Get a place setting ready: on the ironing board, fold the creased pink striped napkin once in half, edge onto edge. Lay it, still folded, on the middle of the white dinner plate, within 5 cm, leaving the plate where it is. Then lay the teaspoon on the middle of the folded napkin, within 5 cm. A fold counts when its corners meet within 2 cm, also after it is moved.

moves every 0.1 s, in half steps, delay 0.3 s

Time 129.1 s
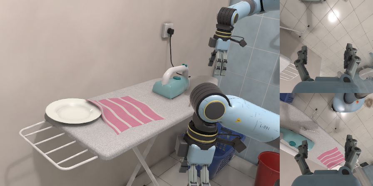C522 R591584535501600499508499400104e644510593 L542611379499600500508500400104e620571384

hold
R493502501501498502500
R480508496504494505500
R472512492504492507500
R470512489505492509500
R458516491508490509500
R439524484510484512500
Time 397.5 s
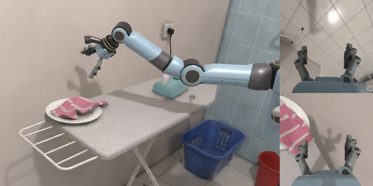C522 R453596534440575527447437557096e561581514 L542686379500600500508500400104e619649384

R503498500569414469489
R501498502569414469500
R501498502569414469485
R500498500569414469500
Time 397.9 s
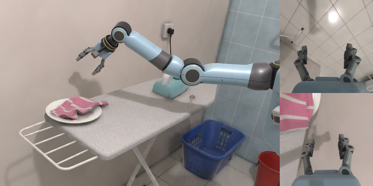C522 R453596534440575527420442485066e561581514 L542686379500600500508500400104e619649384

R502498499567414468485
R502498499569414469500
R503498500569414469500
R501500502570414468500
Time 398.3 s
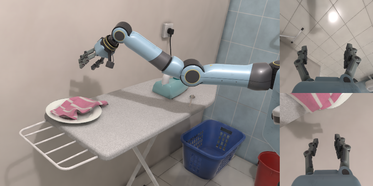C522 R453596534440575527440480422045e561581514 L542686379500600500508500400104e619649384

R500500503563418472500
R497512505534438487500
R496528514500458503500
R496536520479472513500
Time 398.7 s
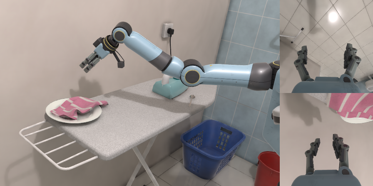C522 R453596534440575527495530405041e561582515 L542686379500600500508500400104e619649384

R496536520473474515500
R496534517472474514500
R496534517474474512500
R496534517474476512500
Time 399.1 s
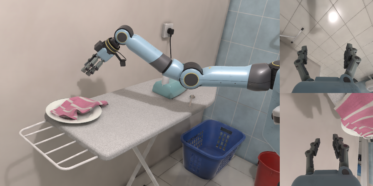C522 R452601537433574510515526405041e564590523 L542686379500600500508500400104e619649384

R496534517472476514500
R497534515472474514500
R499534514475476514500
R499536511484484509500
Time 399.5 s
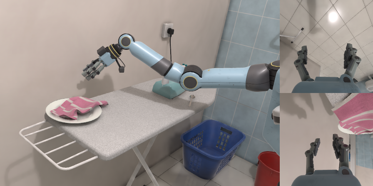C522 R451608540428567485530511405041e567593533 L542686379500600500508501400104e619649384

R499540508491494505500
R501542504
R501542502500500500500
R500526500
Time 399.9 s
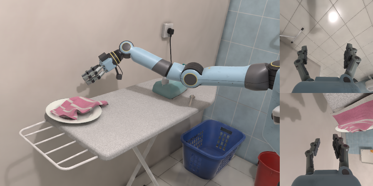C522 R451615542426558466543501410041e568591538 L542686379500600500508500400104e619649384

hold
hold
hold
hold
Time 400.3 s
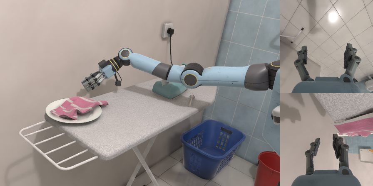C522 R451622543426558465543501410041e569592538 L542686379500600500508500400104e619649384

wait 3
R500496500
hold
hold
R502500499
hold
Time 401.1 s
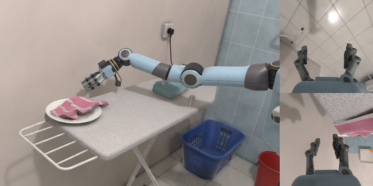C522 R451622543426558465543501410041e568592538 L542686379500600500508500400104e619649384

R502482499
R500450500
R499420490502502499500
R499408469506506498500
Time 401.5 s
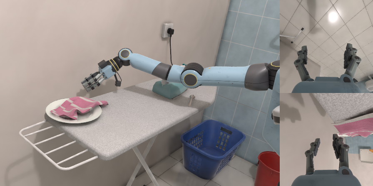C522 R451620542426558465543501410041e568592538 L542686379500600500508500400104e619649384

R494418441510512496500
R490434418516518494500
R488448404519520494500
R489452401519520494500
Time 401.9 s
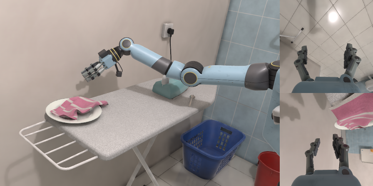C522 R450604535425561472538504408041e567591534 L542686379500600500508500400104e619649384

R491456413517518496500
R492464430515516495500
R496478453492526494500
R499490477455548494500
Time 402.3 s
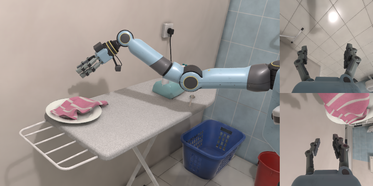C522 R448595519425565488527514405041e563589519 L542686379500600500508500400104e619649384

R502496496428566493500
R501500502418574494500
R501498502417576496500
R500500500417576496500
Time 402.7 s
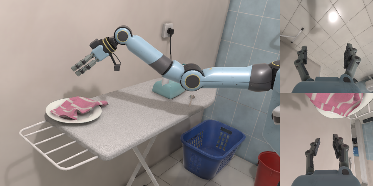C522 R447593513426568495492483402041e562586513 L542686379500600500508500400104e619649384

R501500502415576494500
R501498502415576494500
R501498502415576494500
R500498500417576495500
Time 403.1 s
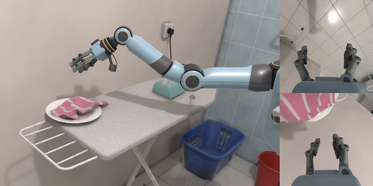C522 R447593513426567495447437443041e562586513 L542686379500600500508500400104e619649384

R500498500417576495500
R502500499417576495500
R502500499415576494500
R502500499415576494500
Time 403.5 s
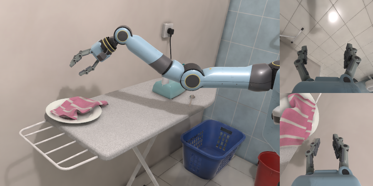C522 R447593513426567495433427507041e562586513 L542686379500600500508500400104e619649384

R500498500434560497500
R501498502465532499500
hold
hold
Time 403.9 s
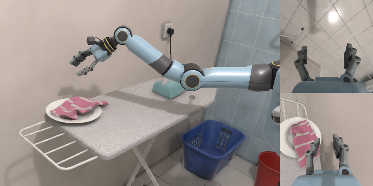C522 R447593513426567495453454575041e562586513 L542686379500600500508500400104e619649384

hold
R502504499 L501504502
R502518499e497520500 L501518502e500518500
R500536500e496542501 L503536500e500536500
R500554500e493558501 L503552500e500550500
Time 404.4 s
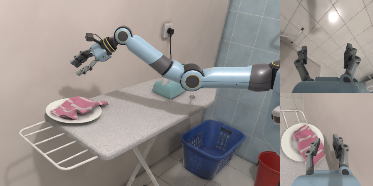C522 R447593513426567495454455577041e562586513 L542686379500600500508500400104e619649384

R498558501499500498500e496562501 L500554500e500550500
R500554500e493560501 L500552500500500500500e500550500
R500548500500500500500e493560501 L502546499e497550500
R502542499e493558501 L500542500e497550500
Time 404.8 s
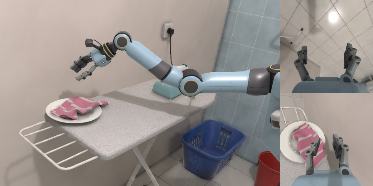C522 R447603513426567495454456577041e561597513 L542695379500600500508500400104e619658385

R503538500e493556501 L500540500e497548500
R503536500e493554501 L500538500e497548500
R503526500e490548501 L500530500e494548500
Re493530501 Le494534500
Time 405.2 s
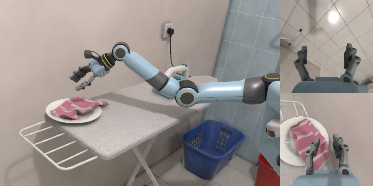C522 R447611513426568495454456577041e560609513 L542703379500600500508500400104e619668384

L498500501
hold
hold
R500504500500500500500 L502504499
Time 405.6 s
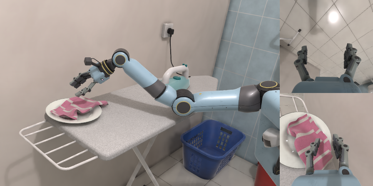C522 R447615513426567495454455577041e558615514 L542708379500600500508500400104e618674384

hold
R495498488
R479498460
R465502432
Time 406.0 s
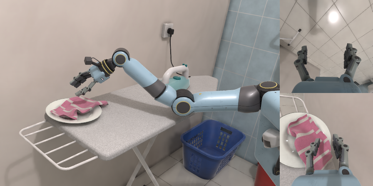C522 R447615513426567495454455577041e558615514 L542708379500600500508500400104e618674384

R460508421501500502500
R465516432
R479526457
R491536481
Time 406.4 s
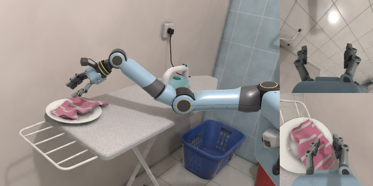C522 R442616504426567494454456577041e557608507 L542708379500600500508500400104e618674384

R498542494
R499536498
R500520500
hold
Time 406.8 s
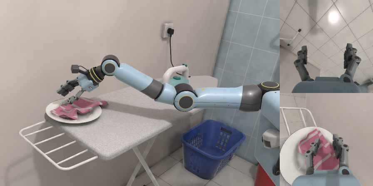C522 R438622496426567495454455576041e557607503 L542708379500600500508500400104e618674384

hold
hold
R500494503508500503515
R498490507515500508500
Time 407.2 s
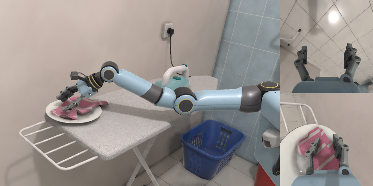C522 R438625496426567495454455576041e557609503 L542708379500600500508500400104e618674384

R498494504512500508500
R500504503505500503500
R501508502
R501508502
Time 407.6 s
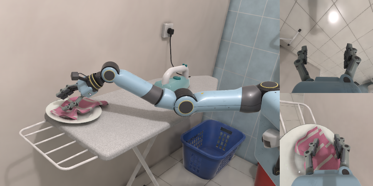C522 R438624497423564499456448573056e557611502 L542708379500600500508500400104e618674384

hold
hold
hold
hold
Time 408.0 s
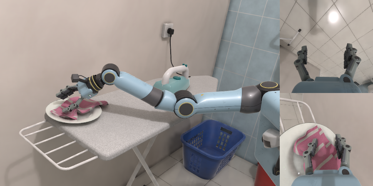C522 R438626497423564499456448573056e558612502 L542708379500600500508500400104e618674384

R500502500
R500506500
R502508499
R503508500
R503506500
R501506502
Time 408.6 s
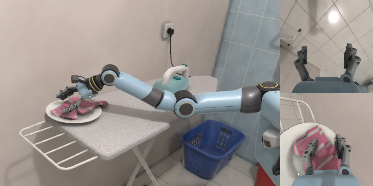C522 R438627497423564499456448573056e558612502 L542708379500600500508500400104e618674384

R500498500
R500498500
hold
hold
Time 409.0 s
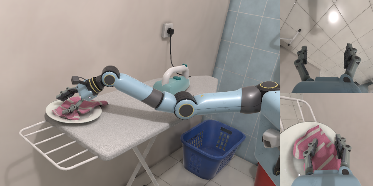C522 R438628497423564499456448573055e558613502 L542708379500600500508500400104e618674384

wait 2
R500500500
R500502500502502499500
R497502500500500500500
R496502498
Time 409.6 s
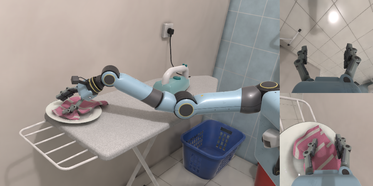C522 R438627497423564499456448573056e558613502 L542708379500600500508500400104e618674384

R493500498500498503500
R493500498500498503500
R492500497498498504500
R492500499
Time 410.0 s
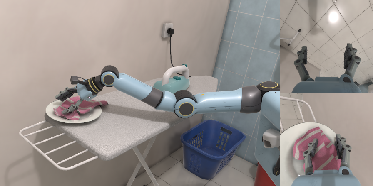C522 R437628497423564499456447573056e557611502 L542708379500600500508500400104e618674384

R492500497
R493500498498498501500
R493500498497498503500
R493500498498498504500
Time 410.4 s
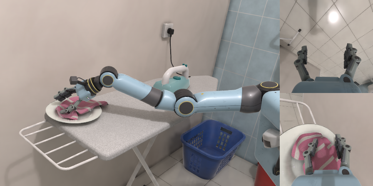C522 R435628497422563498456448573055e557610502 L542708379500600500508500400104e618674384

hold
hold
hold
hold
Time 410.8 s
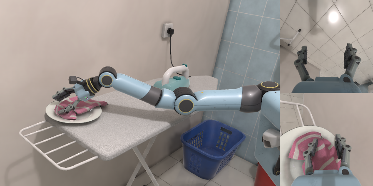C522 R434628496421561496456448573055e557609503 L542708379500600500508500400104e618674384

R500498500
R500494500497500500500
R498492501
R498492501
R500492500
R502490499
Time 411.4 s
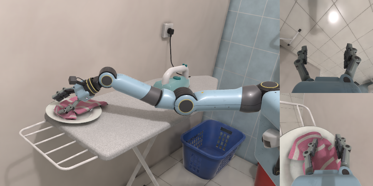C522 R434627496421561495456449574056e557608503 L542708379500600500508500400104e618674384

R506482500
R507476502
R508474503
R508472503
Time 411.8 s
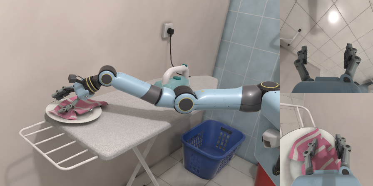C522 R434625496421561496456449574056e557607503 L542708379500600500508500400104e618674384

R508472503
R510472505
R510472505
R510474505
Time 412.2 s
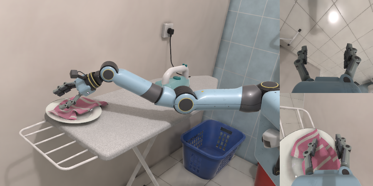C522 R435620497421561496456449574056e557607503 L542708379500600500508500400104e618674384

R507482502
hold
hold
hold
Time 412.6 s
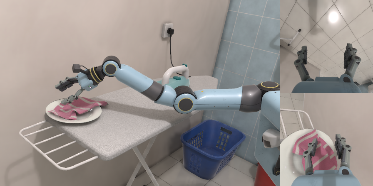C522 R437616497421561496456449574056e557607504 L542708379500600500508500400104e618674384

hold
R511486525
R521474548503500500500
R524474561507508499500
R522484550513518497500
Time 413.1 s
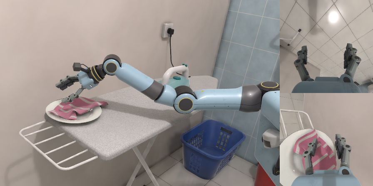C522 R438615498421561495456449573056e557608504 L542708379500600501508501400104e618674384

R518492542519526494500
R518494540523530493500
R518494542525532492500
R518496540526534491500
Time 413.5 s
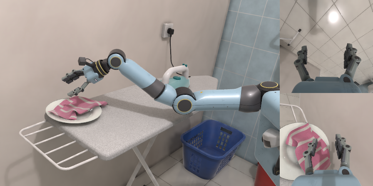C522 R442611509422563508462443573056e557611506 L542708379500600500508500400104e618674384

R520496541528534492500
R521494540526534493500
R520494541526534493500
R520494538528526489518
